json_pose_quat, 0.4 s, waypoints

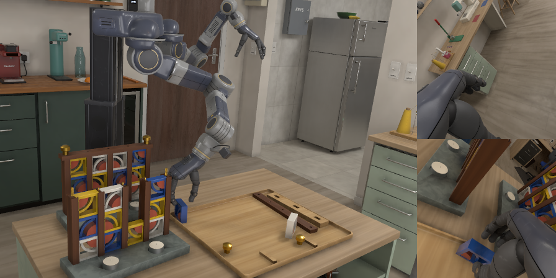R 262 -427 73, 0 0 -100, -87 -50 0, 41, tips 15 19 124, 21 74 126, 4 76 125, -12 74 122, -27 76 109. L 430 384 444, 0 0 -100, -100 0 0, 96, tips 15 12 123, 21 -106 124, 4 -106 125, -13 -107 122, -28 -104 102. Base. Camera 402 -1561 604, -6 96 -28, 99 9 7
{"right": {"position": [0.262, -0.427, 0.073], "rotation": [0.001, 0.865, -0.502, 0.000], "gripper": 0.041, "thumb": [0.015, 0.019, 0.124], "index": [0.021, 0.074, 0.126], "middle": [0.004, 0.076, 0.125], "ring": [-0.012, 0.074, 0.122], "little": [-0.027, 0.076, 0.109]}, "left": {"position": [0.430, 0.384, 0.444], "rotation": [0.003, 0.707, -0.707, 0.000], "gripper": 0.096, "thumb": [0.015, 0.012, 0.123], "index": [0.021, -0.106, 0.124], "middle": [0.004, -0.106, 0.125], "ring": [-0.013, -0.107, 0.122], "little": [-0.028, -0.104, 0.102]}, "base": [0.000, 0.000, 0.000]}

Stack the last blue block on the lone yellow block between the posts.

{"right": {"position": [0.262, -0.428, 0.063], "rotation": [0.001, 0.865, -0.502, 0.001], "gripper": 0.033, "thumb": [0.015, 0.025, 0.124], "index": [0.021, 0.069, 0.125], "middle": [0.004, 0.073, 0.125], "ring": [-0.013, 0.073, 0.122], "little": [-0.027, 0.075, 0.109]}}
